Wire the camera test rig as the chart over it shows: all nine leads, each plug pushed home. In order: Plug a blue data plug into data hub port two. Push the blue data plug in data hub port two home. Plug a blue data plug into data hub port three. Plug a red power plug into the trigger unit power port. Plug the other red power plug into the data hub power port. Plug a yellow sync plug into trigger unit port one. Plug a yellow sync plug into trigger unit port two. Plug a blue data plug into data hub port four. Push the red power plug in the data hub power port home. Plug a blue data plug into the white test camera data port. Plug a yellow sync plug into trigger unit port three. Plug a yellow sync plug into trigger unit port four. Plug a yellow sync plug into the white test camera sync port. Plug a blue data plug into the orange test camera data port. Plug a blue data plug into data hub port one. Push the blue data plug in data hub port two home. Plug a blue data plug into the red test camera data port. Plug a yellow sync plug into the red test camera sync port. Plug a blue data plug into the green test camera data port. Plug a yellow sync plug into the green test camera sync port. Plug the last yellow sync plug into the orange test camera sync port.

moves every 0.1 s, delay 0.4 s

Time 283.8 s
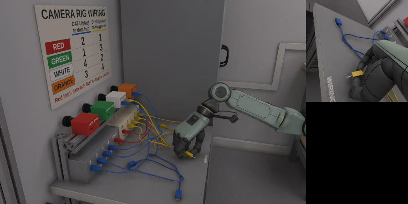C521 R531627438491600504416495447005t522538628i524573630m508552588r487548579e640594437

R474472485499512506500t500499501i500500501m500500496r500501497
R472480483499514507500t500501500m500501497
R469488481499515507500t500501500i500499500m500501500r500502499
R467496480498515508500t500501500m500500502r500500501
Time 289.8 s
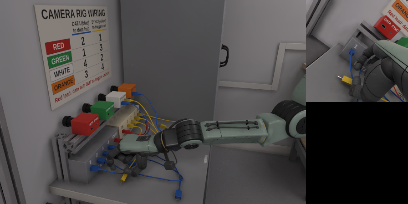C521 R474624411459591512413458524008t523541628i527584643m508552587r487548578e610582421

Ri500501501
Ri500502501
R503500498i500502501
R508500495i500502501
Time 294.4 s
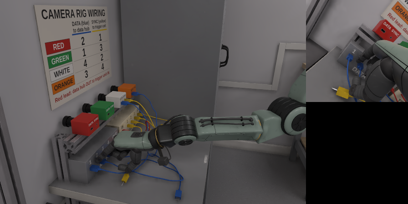C521 R470621412459590512413457524024t523541628i527617652m508552587r487548578e605579421

R504498497i501516494
R508497495
R513496493i502513495
R516499494i501506497
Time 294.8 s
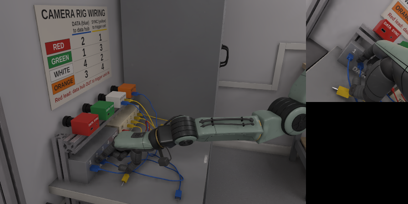C521 R471621412459590512413457523025t523541628i527619651m508552587r487548578e606579421

R516504496i500498501
R511510499i499493503
R504511500i499492503
R501507500
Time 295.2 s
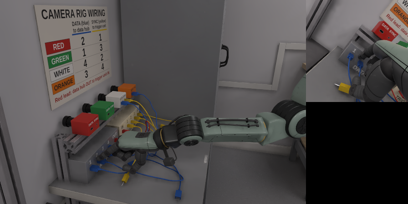C521 R475620409459590512413457524032t523541628i528633646m508552587r487548578e609581420

hold
hold
Ri500499500
Ri500499501
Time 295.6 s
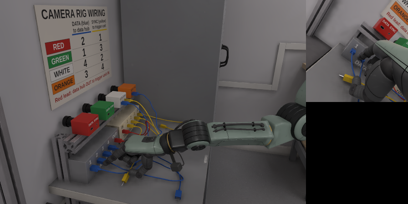C521 R479624409459590512413457524029t523541628i527626649m508552587r487548578e614584420

R498500502i500499501
R496500504i500499501
R495500505i500501500
R495499504
R495499503i500503499
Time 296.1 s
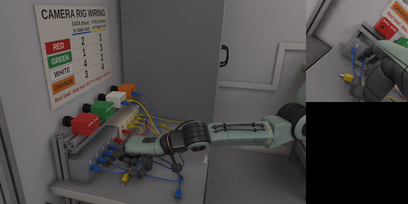C521 R479624409459591512413458524028t523541628i527624649m508552587r487548578e614584420

R494499503i500506498
R494499504i499509497
R495498504i498508497
Ri497506498
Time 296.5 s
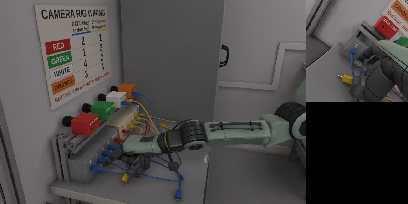C521 R477624410459591512413458524027t523541628i528622650m508552587r487548578e612583421

Ri496503499
R500500502i496499500
Ri496496501
R500500501i496494502
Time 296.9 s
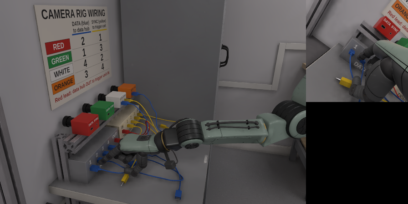C521 R475623411459591512413458524030t523541628i528628648m508552587r487548578e610582421

R500499497i496492502
R501497493i497492502
R506494493i499492502
R513490495i502496501
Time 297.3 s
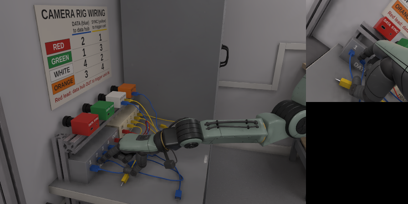C521 R474623411459590512413457523029t523541628i527627648m508552587r487548578e610582421

R518492499i503503500
R517495502i503506499
R511498502
Ri501505499
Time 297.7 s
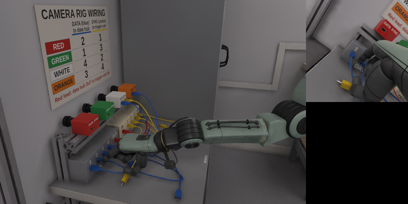C521 R475621409459591512413458524025t523541628i524618651m508552587r487548578e610582420

Ri500503499
hold
Rm499495501
Rm499500507
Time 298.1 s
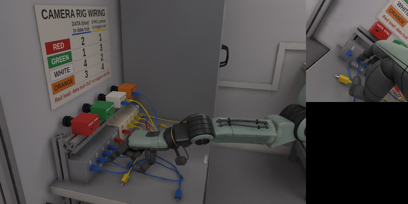C521 R482619409459590512413457524027t523541628i527622650m508552587r487548578e616585421

Rm499503510
Rm499504510
Rm499504510
Rm499505510
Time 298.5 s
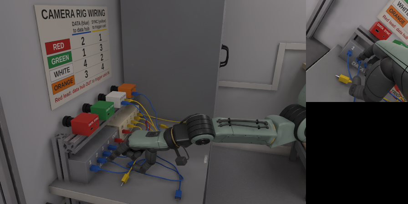C521 R482619409459591512413458524028t523541628i527626649m508551588r487548578e616585421

Rm500506510
Rm500507510
Rm500508510
Rm500508509
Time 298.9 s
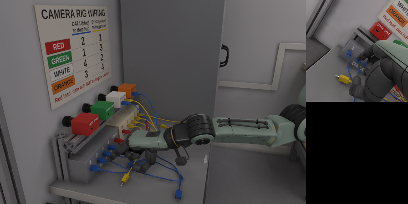C521 R482619409459591512413458524029t523541628i527626649m507553600r487548578e616585421

Rm500509509
Rm500510509
Rm500511508
Rm500494502
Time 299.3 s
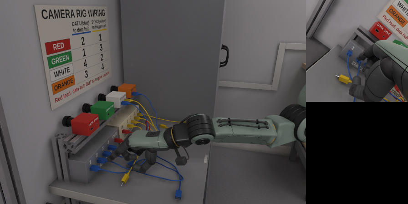C521 R482619409459591512413458524033t523541628i527626649m506562613r487548578e616585421

Rm500495503
Rm499509506
Rm500512508
Rm500513507
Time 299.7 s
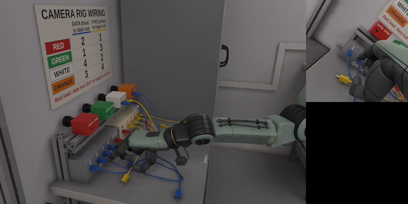C521 R482619409459591512413458524039t523541628i527626649m506574624r487548578e616585421

Rm500514506
Rm499514505
Rm499515505
Rm500514504
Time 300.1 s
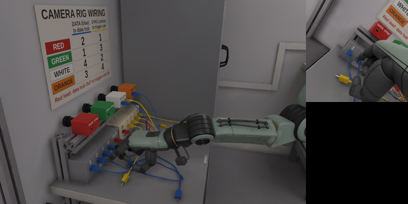C521 R482619409459591512413458524042t523541628i527626649m506579631r487548578e616585421

Rm500511503
Rm500509503
Rm500506503
Rm500505503
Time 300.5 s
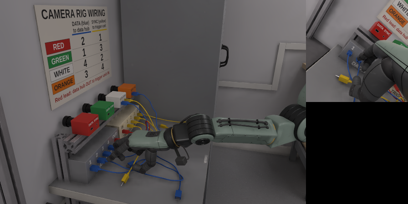C521 R482619409459591512413458524049t523541628i527626649m506594638r487548578e616585421

Rm500498504
Rm500505503
Rm500506502
Rm500509502
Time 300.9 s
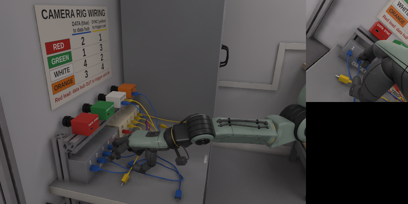C521 R482619409459591512413458524056t523541628i527626649m506607642r487548578e616585421

Rm500507502
Rm500506502
Rm500506501
Rm500506501
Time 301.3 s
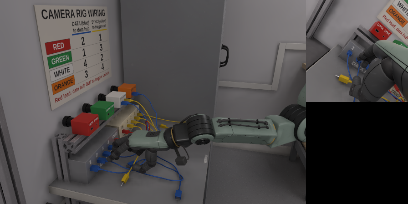C521 R482619409459591512413458524058t523541628i527626649m506612646r487548578e616585421

Rm500505501
hold
hold
R497505503
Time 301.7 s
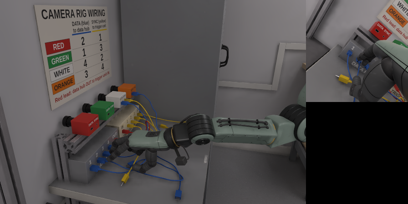C521 R482619409459591512413458524062t523541628i527626649m505620649r487548578e616585421

R495510505
R495510503
R496507501
R495502501
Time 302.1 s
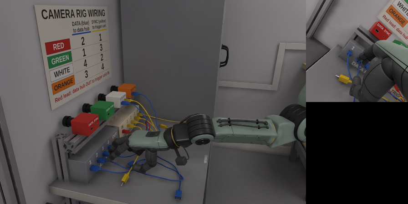C521 R482619409459591512413457524065t523541628i527626649m505626650r487548578e616585421

R495500501
R494499501
R493500501i500503499
R493500502i500507497m500502500
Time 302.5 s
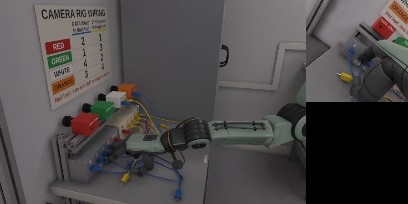C521 R479623410459591512413458524065t523541628i527626649m505626650r487548578e615584421

R492500503i500512496m499506500
Ri501516494m499510499
Ri500515495m499515498
R494501502i501516494m499518496
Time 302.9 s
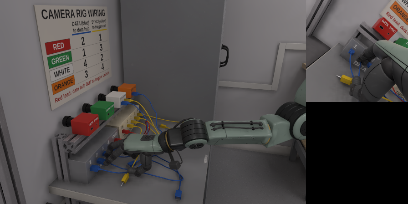C521 R478623410459590512413457524061t523541628i527620651m505622650r487548578e613583421

Ri501517493m499519496
Rm500519496
Ri502509497m500519496
Ri502499501
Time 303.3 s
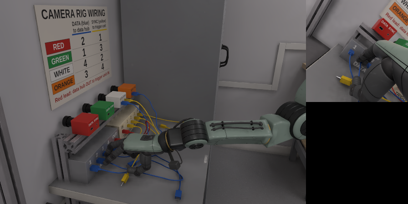C521 R477622410458590512413456524061t523541628i527620651m505623650r487548578e612583421

Ri501492503m500518496
R495501502i501492503
R500501501i500492502m500519496
R502499500i500505499m499519496
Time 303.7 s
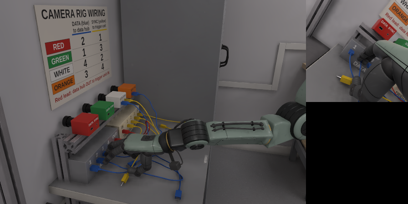C521 R478622410458590513413456524063t523541628i527623649m505624650r487548578e613583421

R503496499i499509497m498517496
R504492499i499510497m497513497
R504489499i499505498m497506498
R506487498i500501500m499491502
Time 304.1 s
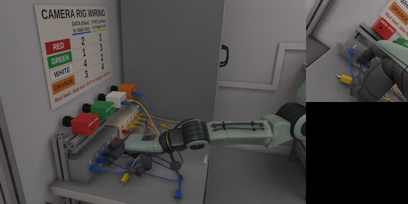C521 R478623410458590513413457524060t523541628i528614652m506627650r487548578e613583421

R508484496m501487503
R508482495m502489503
R507484496i500501500
R504490498
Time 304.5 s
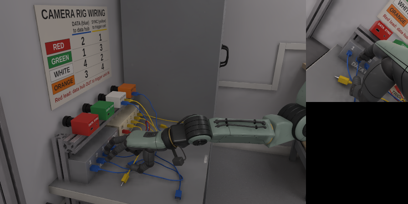C521 R480619410459590512413457524071t523541628i527624649m503639647r487548578e615584421

hold
hold
R497499500497500493500t499496501i492498500m500468495r500500502
R494498499493500486500i492495500m502430460
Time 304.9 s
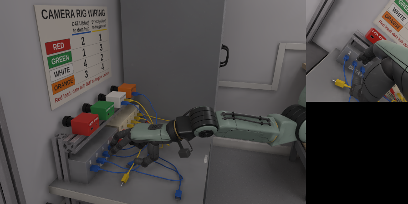C521 R484612408459590512413457524065t523541628i527624649m505626650r487548578e617585421

R493497498492499484500i494492500m503433440
R494499498492498484500i498490500m503462447
R495499498492499485500i499490500
R495499498493499486500i500490500
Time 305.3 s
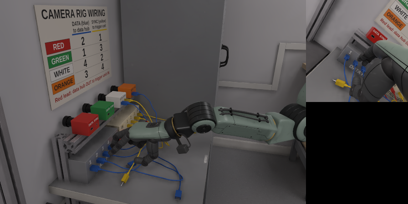C521 R483611408466594509410465526057t522540629i523623650m505608649r487548579e615584420

R496503499495499489500i500490500
R498508500496499493500i500489494
Rt501500499i501489488
Ri502490483
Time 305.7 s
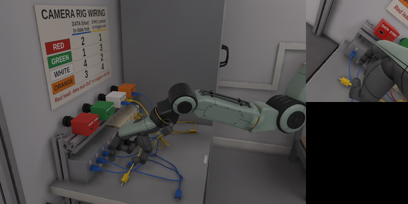C521 R482611406489599497404490527025t522537629i519610650m508553590r487548580e603577421

R500500500i502491486
Ri502491492
R500500500t500499500i502490497
Rt500497500i501490499
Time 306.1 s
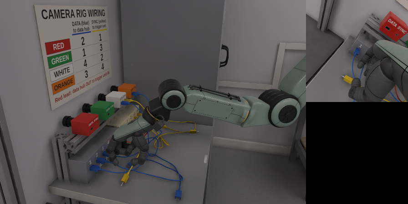C521 R481613406498600492403500526017t522537629i520595641m508553590r487548580e596573421

Ri501495500
Rt500499500i501495500
Rt500501500i501496500
Ri500499500
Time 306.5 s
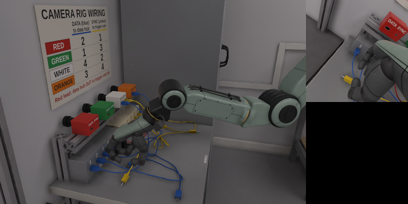C521 R481614406498600492403500526012t523537628i523583630m508553590r487548580e597573421

Rt500505498i500494498m500500498r500500498
R499505500501502499500t500501500i500499500m500500499r500501500
R497513501503504499500t500501499i500497499r500500499
R495519501505504499500t500507497i501493497m500500497r500500498
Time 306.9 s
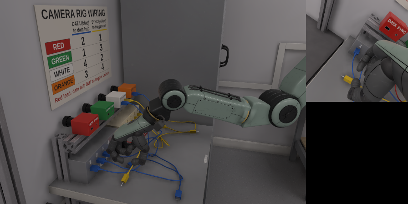C521 R481613406498600492403500526010t522535628i524577630m508553590r487548580e597573421

R495520501505504499500t500499501i500501501m500500501r500500501
R496519500504504499500t500504499i500496499m500500499r500500499
R498519500t500496503i499505503m500500502r500500502
R500517501501501500500m500500501
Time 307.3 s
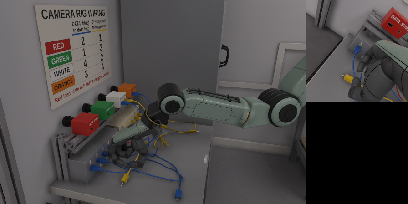C521 R480618406499600495404500529007t522538628i524574629m508552589r487549579e596572421

R500515501
R500511500
Rm500500501
hold
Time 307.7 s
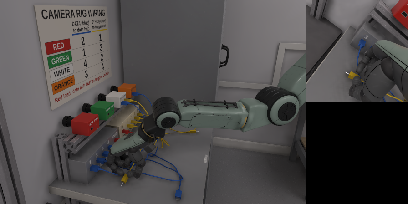C521 R479626406500600500406500534004t523540628i524573630m508552588r487548579e593569418

hold
hold
Rt500504500i501496500
R500500500t500505500i501495500
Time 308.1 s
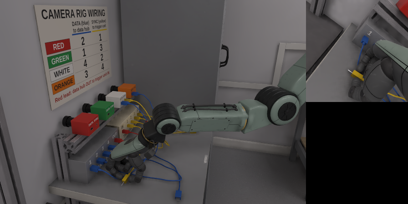C521 R479630407500600500406500534007t522537629i524575631m508552590r487548580e593569418

Ri501495500
R500500500t500503500i500495500
Rt500502500i500495500
Rt500500499i500497499m500500499
Rt500506496i501493496m500500497r500500497
R500499500t501510494i502489494m500499496r500500496
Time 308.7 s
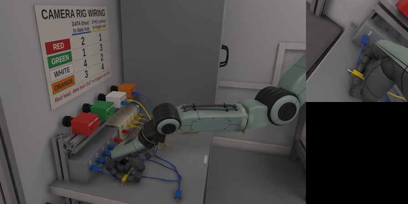C521 R479630407500600500406500534001t522541629i524572631m508552590r487548580e593569418

R501495500t501511495m500500496
R501491500m500500496r500500496
R503487500m500500496
R505483500i502490495m500500496r500500497
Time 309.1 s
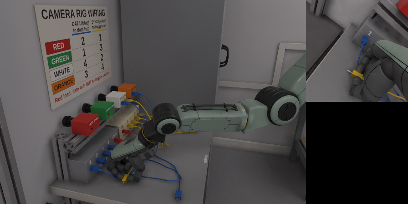C521 R479630407500600500406500534000t522542629i524569631m508552589r487548579e593569418

R509482500m500500496r500501497
R513482500
R517482500m500500496r500501497
R519483500
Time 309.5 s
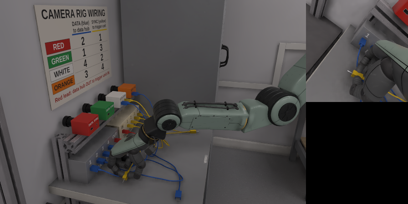C521 R479626407500600500406500534000t522543628i524568631m508552584r487549574e594570418

R512490500m500501497r500501497
hold
hold
Rm500501499r500501499
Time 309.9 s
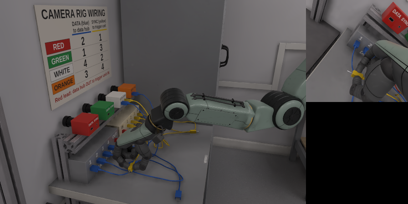C521 R485618407500600500406500534000t522543628i525568631m508552579r487550571e599574419

hold
R503499500500499500500
R517500503499490499500
R532501507497480499500
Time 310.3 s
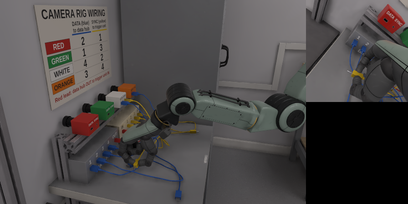C521 R488615407500600500406500534000t522543628i525568631m508553577r487551568e601575419

R539502511496476499500
R540502514496475499500
R537505518496475499500
R534508522496474499500
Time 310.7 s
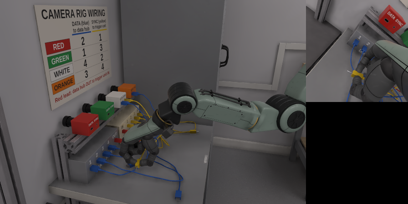C521 R491615407501600500404501528000t522543628i525568631m508554576r487551567e603577420

R533509527496474499500
R532509530495475499500
R529510530495476499500
R526511529496478499500
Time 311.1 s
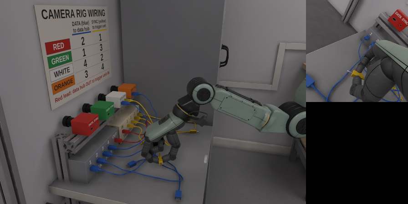C521 R508616413502600495400501490000t522543628i525568631m508554576r487551567e618586429

R522512527496481500500
R518513525497484500500
R514513521498487499500
R510512515498491499500
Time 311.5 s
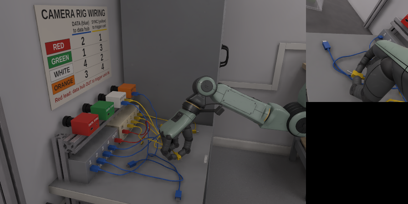C521 R522620425505599490412500453000t522543628i525568631m508554576r487551567e625589437

R505512508499495499500
R501511503
R500507500
hold
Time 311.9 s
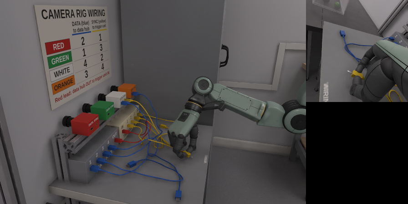C521 R530626435507599487426496433000t522543628i525568631m508554576r487551567e626589443

hold
Rt501508497i501492496
Rt500503499i500497499
Rt500499500i500501500
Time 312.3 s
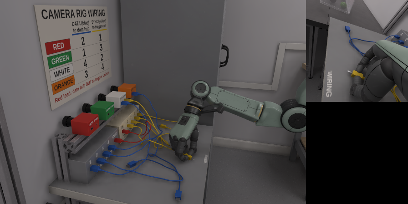C521 R532630437508599486429496429000t522543628i525568631m508554576r487551567e626589444

hold
Rt500499500
Rt500499500i500501500
Rt501496500i500503500
Rt501491502i499508499m500499504r500499503
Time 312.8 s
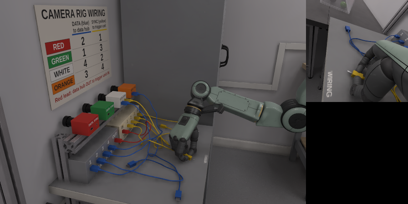C521 R532630437508599487429496429000t521542628i524569631m508554576r487551567e626589444

Rt501489501i499509499m500499507r500497507
Ri499506500m500500507r500497508
Rt500493500m500500507r500498508
Rm500500507r500500505
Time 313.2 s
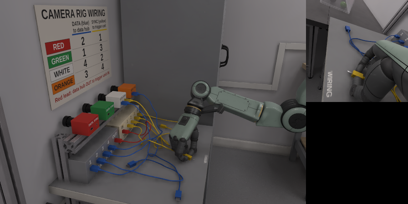C521 R532630437508599487429496430003t521540628i524571631m508554576r487551567e626589444

Rt500498500m500499506r500500504
hold
Rt500500501
R500500501t500501501
